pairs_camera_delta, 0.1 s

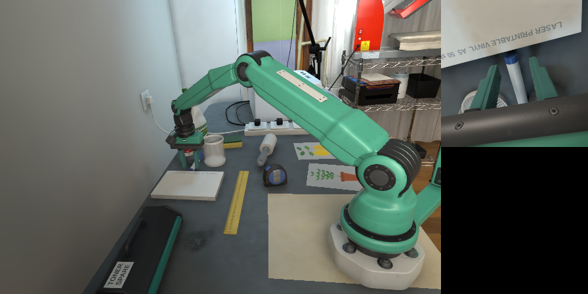R -109 64 987, 9 90 42, -97 -1 25, 39. Camera 490, -9 -90 -42

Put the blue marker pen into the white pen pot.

position x=+1 y=+12 z=+5 rotation rx=+0.1 ry=+0.2 rz=+0.1
